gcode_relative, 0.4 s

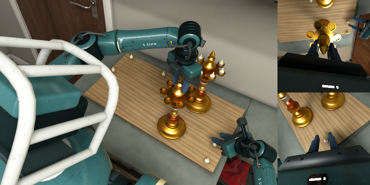R 503 -281 79, 35 62 -71, 87 -49 0, 30. L 490 -93 286, 0 0 -100, -39 -92 0, 37. Base. Camera -52 -268 927, 53 33 -78, 53 -85 0

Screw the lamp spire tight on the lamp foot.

T2 G91 G1 X0.0 Y0.0 Z0.0 A0.0 B-0.1 C46.7 S37.2
